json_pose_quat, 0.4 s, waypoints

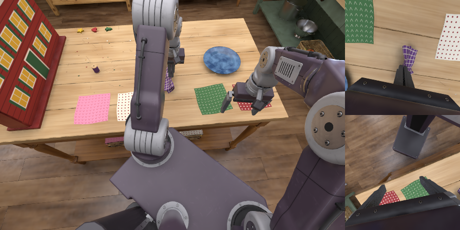R 384 31 138, 0 0 -100, -57 82 0, 110. L 404 395 59, -1 2 -100, -67 75 2, 2. Camera -10 42 698, 34 28 -90, 64 -77 0
{"right": {"position": [0.384, 0.031, 0.138], "rotation": [0.001, 0.300, -0.954, 0.000], "gripper": 0.110}, "left": {"position": [0.404, 0.395, 0.059], "rotation": [0.000, 0.356, -0.934, -0.013], "gripper": 0.002}}

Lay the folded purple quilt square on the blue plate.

{"right": {"position": [0.384, 0.030, 0.138], "rotation": [0.001, 0.299, -0.954, 0.000]}, "left": {"position": [0.428, 0.368, 0.024], "rotation": [0.028, 0.355, -0.931, -0.084], "gripper": 0.000}}
